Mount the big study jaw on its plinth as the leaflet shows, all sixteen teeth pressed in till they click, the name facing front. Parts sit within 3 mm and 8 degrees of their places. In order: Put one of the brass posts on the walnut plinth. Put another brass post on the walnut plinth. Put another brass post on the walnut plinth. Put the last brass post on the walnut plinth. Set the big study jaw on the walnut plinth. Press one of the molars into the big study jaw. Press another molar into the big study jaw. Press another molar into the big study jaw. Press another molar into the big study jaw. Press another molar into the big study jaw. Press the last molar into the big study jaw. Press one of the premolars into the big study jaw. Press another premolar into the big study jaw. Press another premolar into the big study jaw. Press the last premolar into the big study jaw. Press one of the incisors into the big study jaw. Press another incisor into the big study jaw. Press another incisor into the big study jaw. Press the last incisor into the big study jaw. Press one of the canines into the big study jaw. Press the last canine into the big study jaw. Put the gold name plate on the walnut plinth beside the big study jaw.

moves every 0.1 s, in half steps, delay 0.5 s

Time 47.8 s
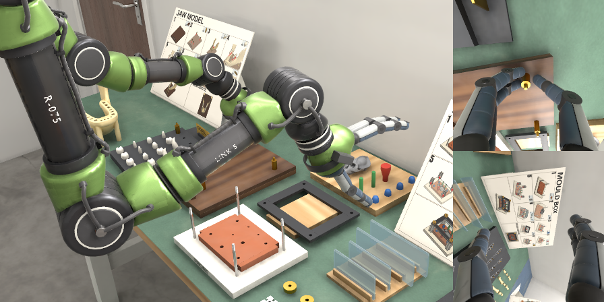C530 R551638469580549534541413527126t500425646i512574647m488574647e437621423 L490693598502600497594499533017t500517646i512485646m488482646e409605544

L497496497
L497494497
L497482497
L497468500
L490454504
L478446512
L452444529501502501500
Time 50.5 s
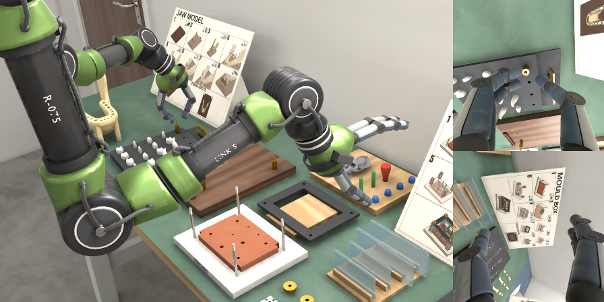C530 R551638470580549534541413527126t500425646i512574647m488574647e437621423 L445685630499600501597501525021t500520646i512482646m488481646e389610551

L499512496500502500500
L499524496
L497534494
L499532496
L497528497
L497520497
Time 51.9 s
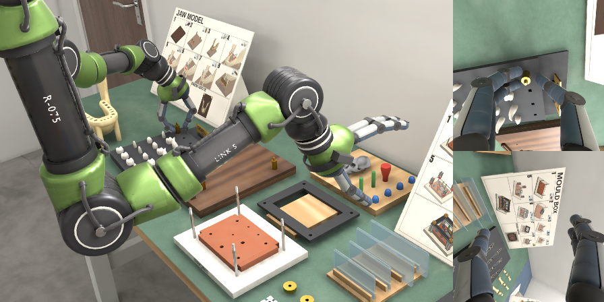C530 R551638470580549534541413527126t500425646i512574647m488574647e437621423 L444693630499600501597501524021t500520646i512482646m488481646e390608553

Lt500495500i500506500m500506500
Lt500495500m500506500
Lt500495500i500506500m500506500
Lt500500499i500501499m500506499
Lt500497498i500504498m500503498
Lt500494497i500506497m500503498
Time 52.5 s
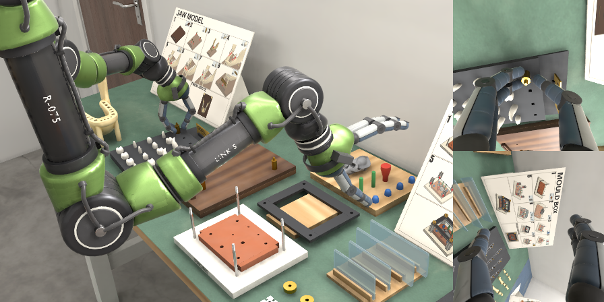C530 R551638470580549534541413527126t500425646i512574647m488574647e437621423 L444693630499600501597501524010t500514646i512486647m488486647e390609553

Lt500494498i500504499m500501499
Lt500496499
Lm500502499
Li500504498m500503499
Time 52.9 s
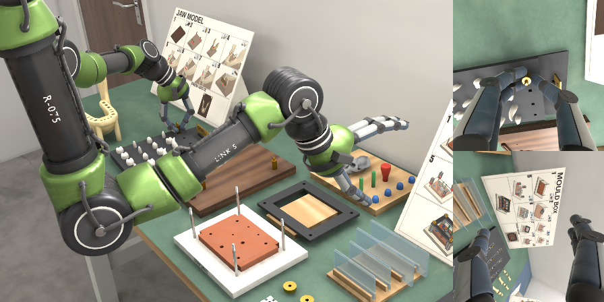C530 R551638469580549534541413527126t500425646i512574647m488574647e437621423 L444693630499600501597501524005t500512646i512489647m488491647e390609553

hold
hold
L499494499
L499490499
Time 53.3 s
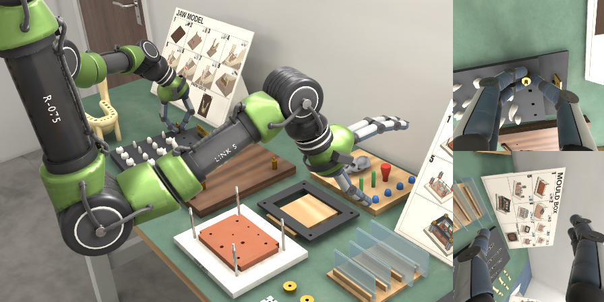C530 R551638470580549534541413527126t500425646i512574647m488574647e437621423 L444693630499600501597501524004t500511645i512489647m488490647e390609553

L497478497
L498464493t500496499
L501454482
L505448463500498500500i500504499
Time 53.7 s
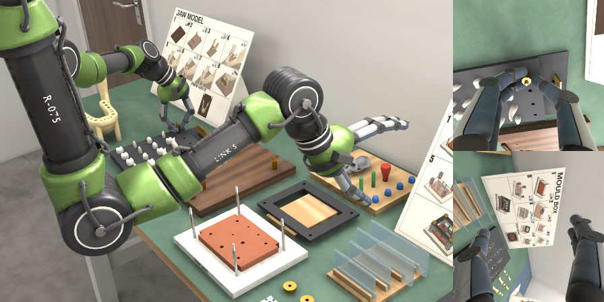C530 R551638470580549534541413527126t500425646i512574647m488574647e437621423 L444693630499600501597501524004t500511645i512490647m488490647e390609553

L512448433t500495498
L518450404500496500500
L522458379500494500500i500505498m500504498
L525464368500494500500
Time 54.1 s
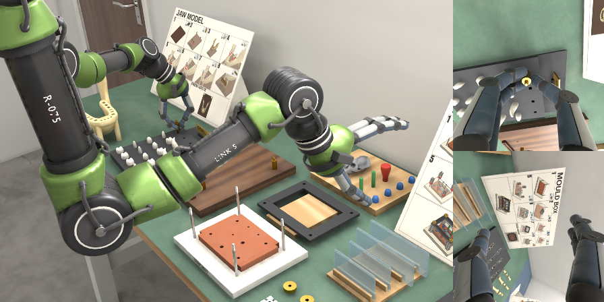C530 R551638470580549534541413527126t500425646i512574647m488574647e437621423 L444689630499600501597500524004t500511646i512490647m488490647e389610550

L525472362500494500500
L526480361500494500500
L526490361500494500500
L526498361499494499500
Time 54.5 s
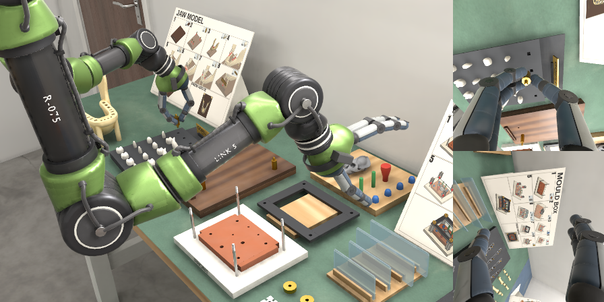C530 R551638470580549534541413527126t500425646i512574647m488574647e437621423 L447681618499600501597500525003t500510645i512489647m488490647e385616537

L525506365499494499500
L523514375499494499500
L519520391
L515526409
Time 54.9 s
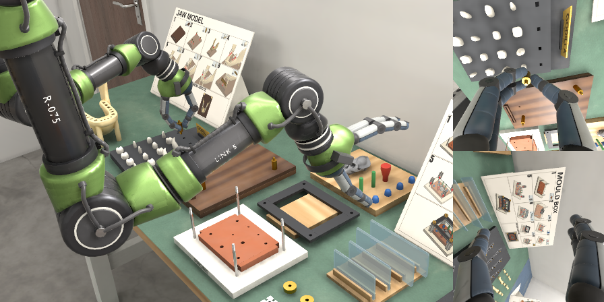C530 R551638469580549534541413527126t500425646i512574647m488574647e437621423 L451676596499600502596500529003t500510645i512489647m488491646e378620522

L510532432500498500500
L506536453
L501534473
L497528489m500502499
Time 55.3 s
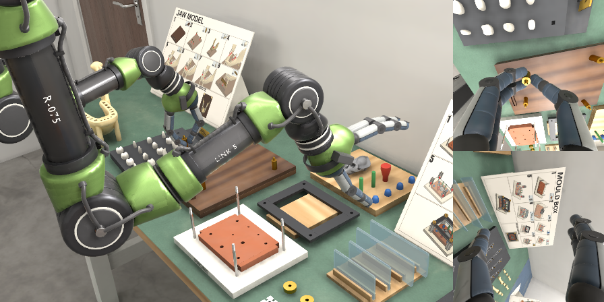C530 R551638469580549534541413527126t500425646i512574647m488574647e437621423 L456678574499600502595500532003t500510645i512489647m488491646e371621513

L497516497499500499500
hold
L499502499
hold
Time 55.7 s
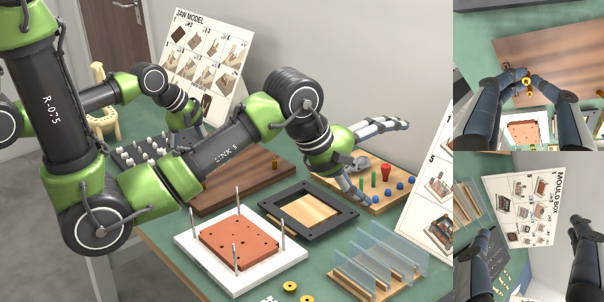C530 R551638469580549534541413527126t500425646i512574647m488574647e437621423 L458682563499600502594500533003t500510645i512489647m488491646e368621511

hold
hold
hold
hold
